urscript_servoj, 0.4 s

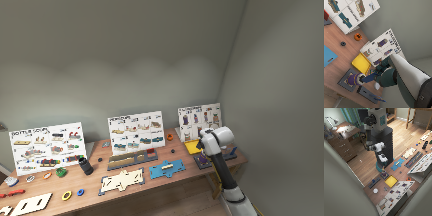R joints 11 24 118 10 -86 -4, 473 -364 1037, 8 -30 -95, 99 11 5, 0, tips 15 39 124, 23 53 125, 5 52 125, -10 42 57, -22 41 51. Torso joints 448. Base. Camera 79 -20 1573, 83 -15 -54, -18 -98 0
servoj([0.1847, 0.4201, 2.0645, 0.1818, -1.5071, -0.0748])
rq_move(255)
set_thumb([0.015, 0.039, 0.124])
set_index([0.023, 0.053, 0.125])
set_middle([0.005, 0.052, 0.125])
set_ring([-0.010, 0.042, 0.057])
set_little([-0.022, 0.041, 0.051])
set_torso([0.448])
set_base([0.000, 0.000, 0.0000])

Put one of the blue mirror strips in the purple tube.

servoj([0.1068, 0.5019, 2.1085, 0.2917, -1.4368, -0.0898])
set_thumb([0.017, 0.059, 0.115])
set_index([0.021, 0.043, 0.121])
set_middle([0.005, 0.043, 0.120])
set_little([-0.021, 0.041, 0.051])
set_base([0.000, 0.000, 0.0004])
